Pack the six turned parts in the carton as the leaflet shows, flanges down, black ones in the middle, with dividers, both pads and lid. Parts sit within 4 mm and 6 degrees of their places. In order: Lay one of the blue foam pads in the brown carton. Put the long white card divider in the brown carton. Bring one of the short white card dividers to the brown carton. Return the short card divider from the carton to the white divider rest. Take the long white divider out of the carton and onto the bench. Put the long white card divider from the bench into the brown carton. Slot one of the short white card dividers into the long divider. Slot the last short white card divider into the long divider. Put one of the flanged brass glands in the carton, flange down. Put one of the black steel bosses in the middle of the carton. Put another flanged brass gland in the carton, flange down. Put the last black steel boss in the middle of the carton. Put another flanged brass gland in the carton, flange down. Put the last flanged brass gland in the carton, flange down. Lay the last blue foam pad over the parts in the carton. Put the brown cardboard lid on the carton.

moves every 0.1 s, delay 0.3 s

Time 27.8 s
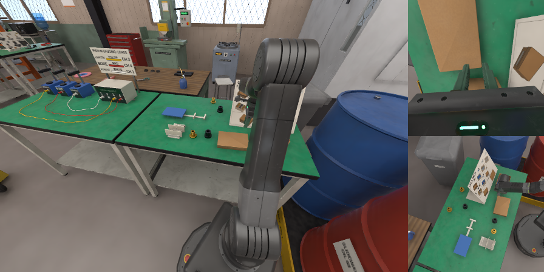C543 R555628408489599504516497599024e538525327

R447499507502499505500
R447498507501499505500
R447498507501499505500
R447499507502500506500
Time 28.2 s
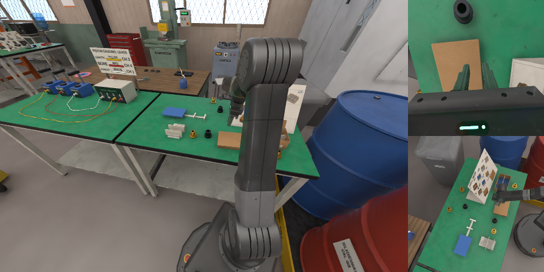C543 R528628412482598507515496599024e530525327

R447499507502500506500
R447499507501500505500
R447500507501500506500
R447502507501500506500
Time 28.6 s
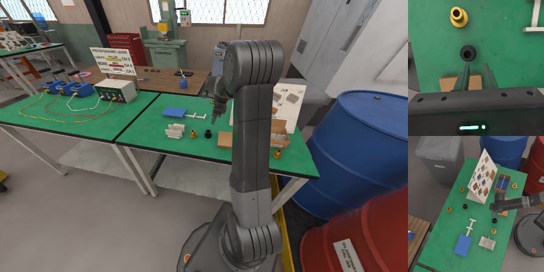C543 R507628415475597508515495599024e523527329

R447505506500501506500
R448508506500501506500
R452512506499501505500
R458514505498502505500
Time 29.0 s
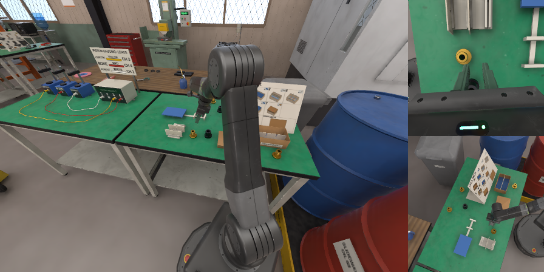C543 R483629419468594509515496599024e514531332

R469511504
R481507502499501502500
R492503500
R498500499500500501500
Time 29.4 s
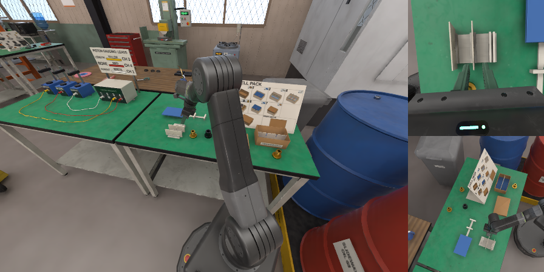C543 R463634421461592508518499598024e506537337

hold
hold
hold
hold
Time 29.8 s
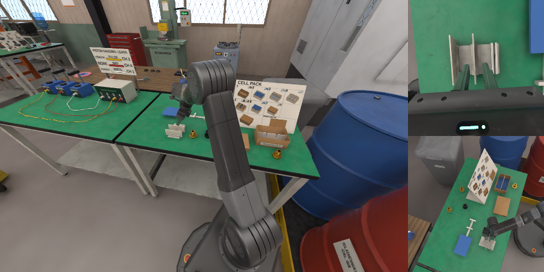C543 R459636422460591507518500598024e505538338

R502500499
hold
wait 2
R499505498500501500500
R497511496500502500500
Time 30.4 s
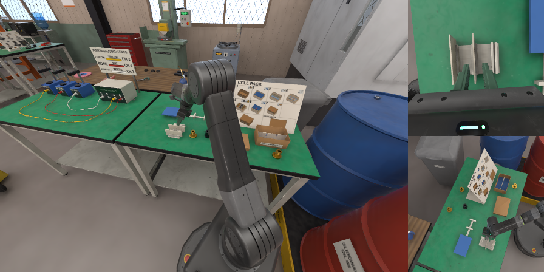C543 R460636422460591507518500598024e505538338

R497514496500502500500
R499514498
R500512499
R500510499
hold
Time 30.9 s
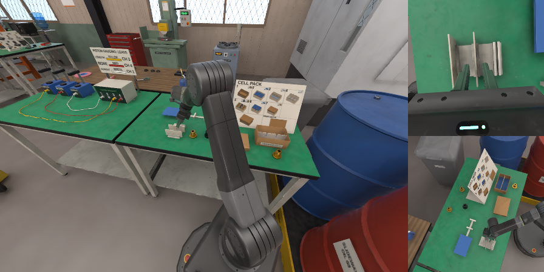C543 R459641421460591508521500598024e504539339

R501501499
hold
R501499499501500500476
R500499499
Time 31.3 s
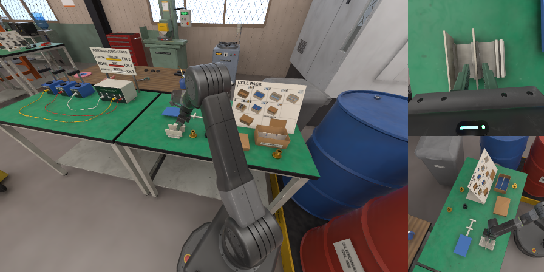C543 R459645421460591508521500598024e503540340

hold
hold
hold
hold
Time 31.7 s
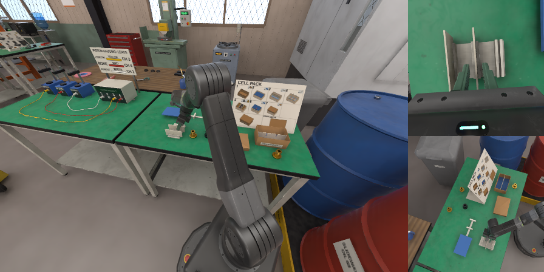C543 R459645421460591509521500598024e503540340

hold
hold
R501488499
R502476499
R507465498500502500500
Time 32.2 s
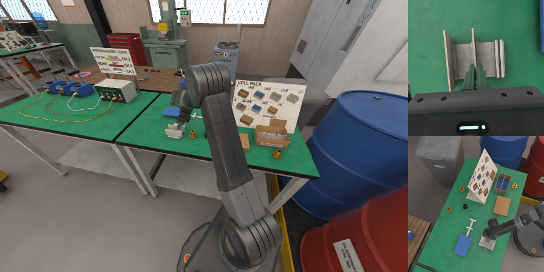C543 R459645421460591509521499598002e503540340

R514461497499504500500
R530467494499508500500
R544476492499512499500
R552482491499514498500
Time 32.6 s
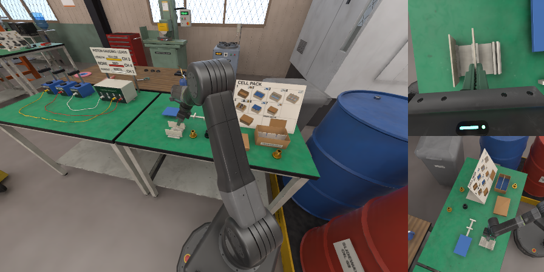C543 R462631421461591510524500597002e507534335

R553487490499514498500
R553492490498514498500
R554495490497515498500
R555497490497516498500
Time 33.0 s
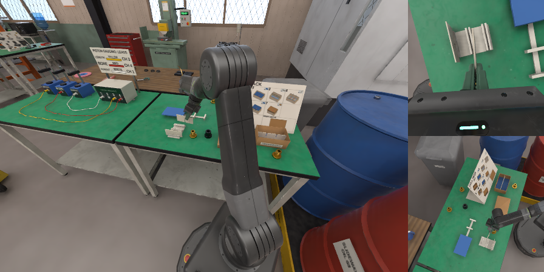C543 R480623418464592515540501592002e517526326

R555499490498516498500
R555499489498516498500
R554498489498516498500
R554498490499516498500
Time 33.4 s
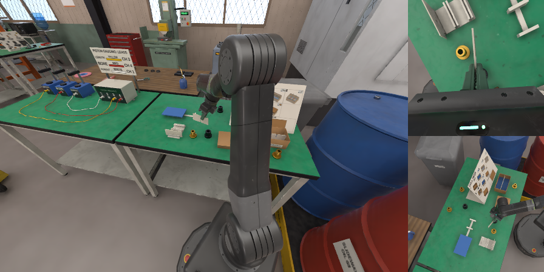C543 R504622414470593519560503580002e526522320

R555499490499517499500
R555499489499517499500
R555498489499517499500
R555498490500517499500
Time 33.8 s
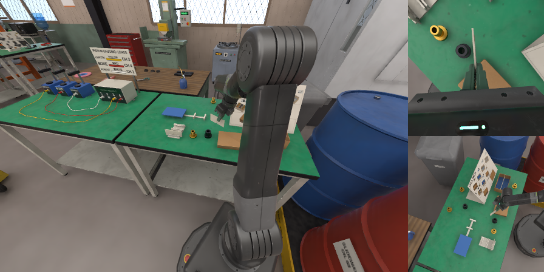C543 R531621409478595524580503559002e533519315

R555499490500517498500
R554498490500518498500
R554498490500518499500
R555499489500517499500
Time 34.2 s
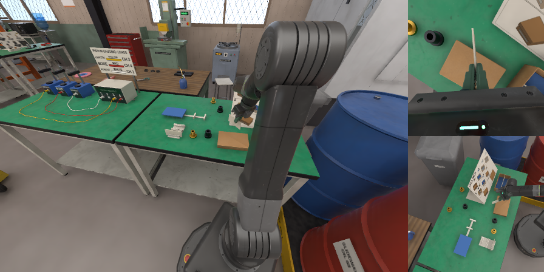C543 R555621405486595528593502536002e539518312

R555500489500517499500
R554502490501517499500
R554504490501517498500
R551507490500516499500
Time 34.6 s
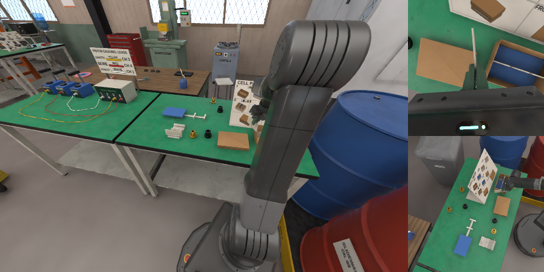C543 R577621401494595530599502514002e546518311

R545508490499514499500
R534507492499511499500
R521505495500507500500
R510502497500503500500
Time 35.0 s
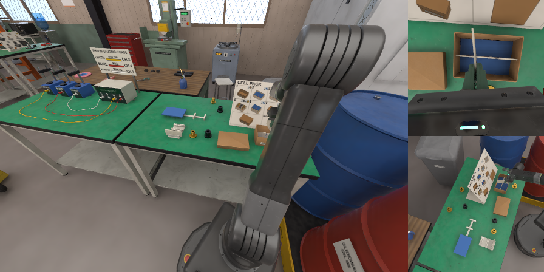C543 R600623397503595531599501489002e553520314

hold
hold
hold
hold
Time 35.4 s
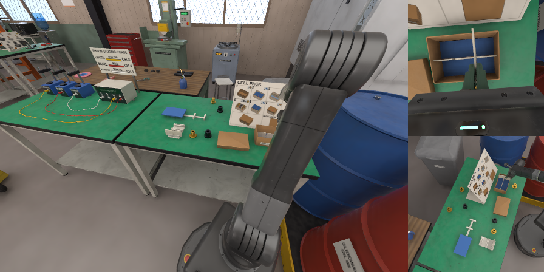C543 R608625395506595530598501480002e555521315

hold
R499499499
R498499499
hold
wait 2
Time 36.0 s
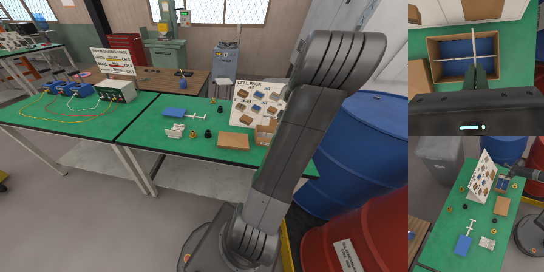C543 R608625395506595530598501480002e555521315

R500503500
R500507501
R500509501
R500508501501500499500
R499507500502500499500
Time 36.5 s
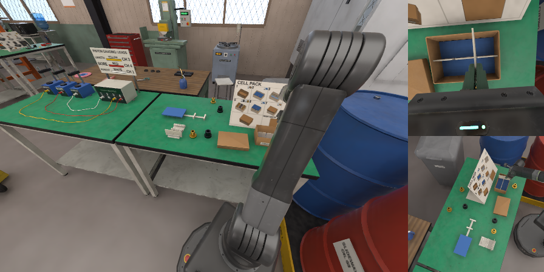C543 R608627396506595530598501480002e556522316

R499507498503500499500
R500507497504500499500
R500510497504500499500
R500512498505500499500
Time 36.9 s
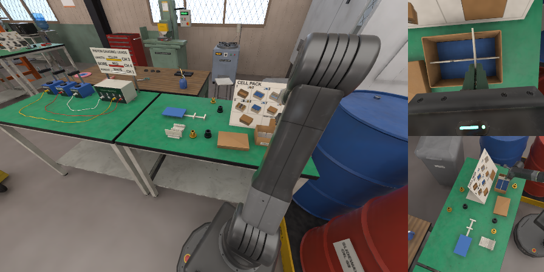C543 R608630396507594533598500480002e556522317

R499514499505500499500
R499519497503500500500
R499524496
R499529496
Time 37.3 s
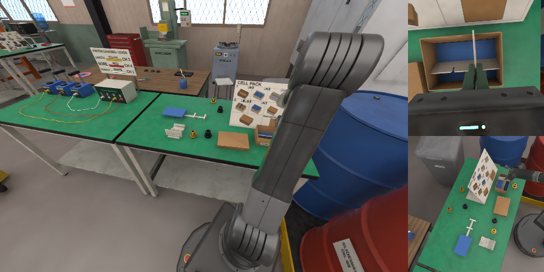C543 R608632396509592539598499480002e556522317

R500523498
R500522498
R500525499
R500524499
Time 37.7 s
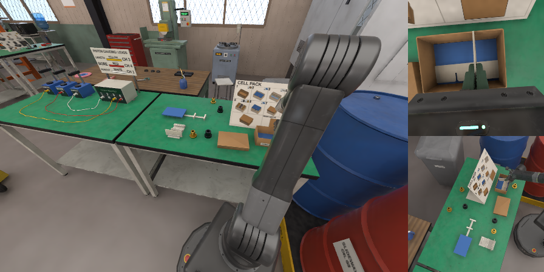C543 R608636396509591541598500480003e558523319

R501501501500500500500
hold
R501502501
hold
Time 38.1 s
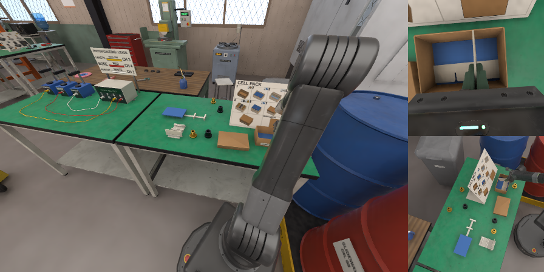C543 R608637396509591540598500480003e557523319

hold
hold
R500501499
R500500499
R500499499
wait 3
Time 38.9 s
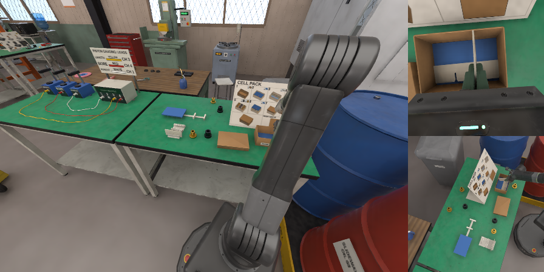C543 R608637396509591540598500480003e557523318

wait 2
R499492499
R499483499
R500477499
R500475500
R500471499500499500500
R499467498499496499500
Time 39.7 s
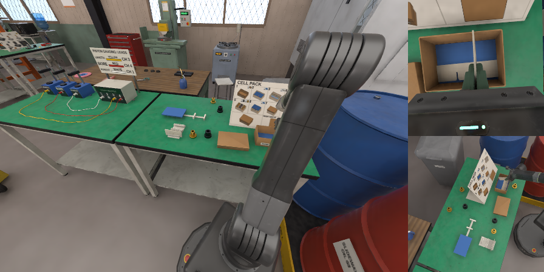C543 R608631396509591541598499480003e555521315

R498476497496489496500
R497489496493482494500
R497497496492478493500
R496499496493477494500
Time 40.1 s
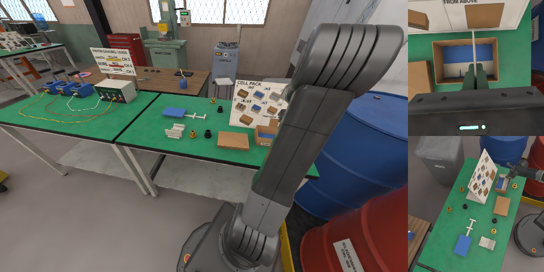C543 R607619395508592538600495492003e553519310

R496499495493476494500
R496499495492476494500
R496499495492477495500
R496499495493477496500
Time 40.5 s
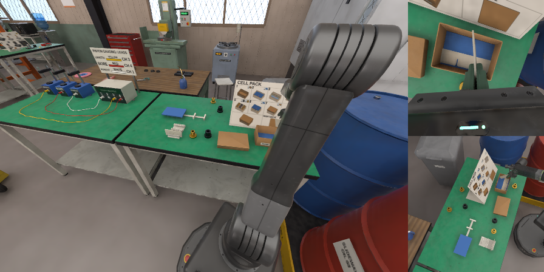C543 R606618393505595530596487524003e553519311

R497499494493476496500
R497499495493476496500
R497499495493476497500
R496499494493476497500
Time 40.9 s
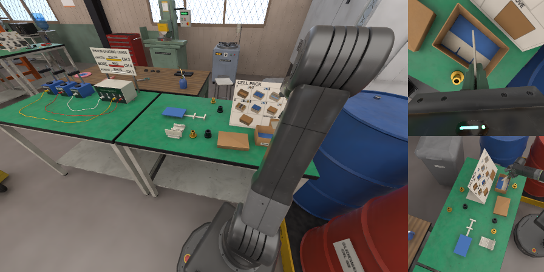C543 R604618391503598521580486558003e553520313

R497499494493476498500
R497499495493476499500
R497499495493478499500
R497499495494480499500
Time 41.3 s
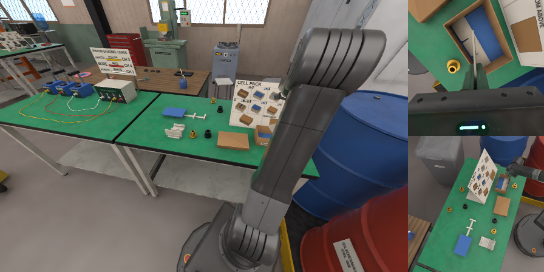C543 R603618389501599510552491585003e554521315

R497499496495485500500
R498499497497490500500
R499499498499495500500
hold
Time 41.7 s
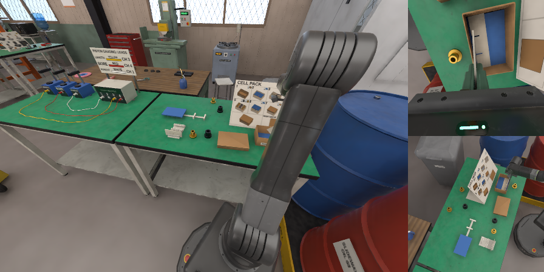C543 R602618388500600500523500597003e554522317

R500499499
hold
hold
R499500500499500498500
R498500501497499495500
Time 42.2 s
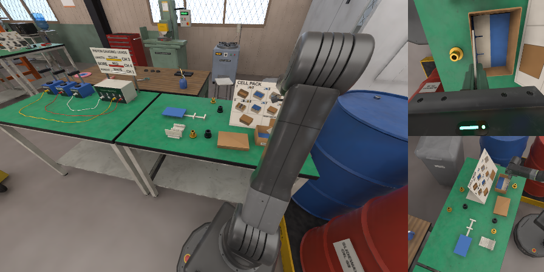C543 R602618388500600500520500598003e554522318

R498501502496499494500
R498501502496500494500
R499501501496500493500
R498501501496499493500
R498501501496499494500
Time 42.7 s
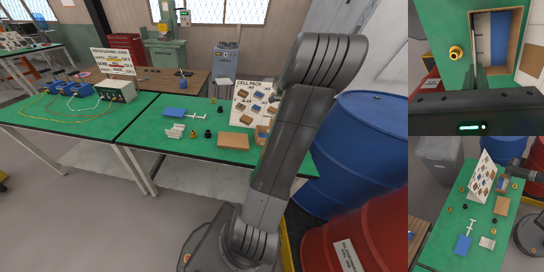C543 R602618389507600495519503598003e552523320

R498501501496500494500
R498500502496500494500
R499500502496499494500
R499501501496499494500
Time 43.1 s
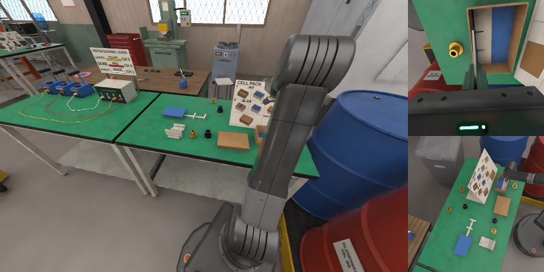C543 R601619390517598489519508598003e550524323

R498502500496499494500
R498505500497500494500
R499509500498500495500
R500514499
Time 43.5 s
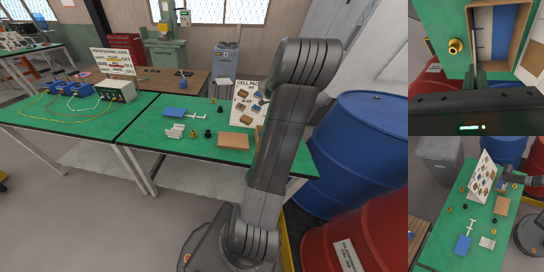C543 R600620391527595482519513597003e549525326

R499518498
R499517497
R499513496
R499511496
